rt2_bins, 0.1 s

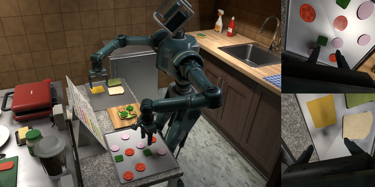R 532 -151 92, 0 0 -100, -99 -15 0, 100. L 350 449 74, 0 -1 -100, 29 -96 1, 50. Base. Camera 601 1332 915, -21 -83 -52, -97 24 0

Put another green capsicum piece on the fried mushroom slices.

0 128 128 128 128 128 128 22 128 133 123 128 128 127 139 128 128 128
